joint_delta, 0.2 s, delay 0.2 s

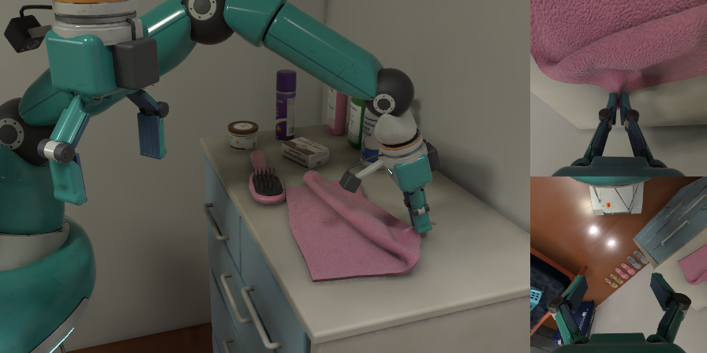R joints -40 27 80 -15 86 43, 419 7 1094, 0 0 -100, 0 100 0, 96. L joints 21 43 70 -33 45 31, 622 469 865, 28 20 -94, -58 82 0, 4. Torso joints 491. Camera 739 -321 1304, -41 81 -43, 89 46 1

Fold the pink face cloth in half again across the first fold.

L428409589426562716496
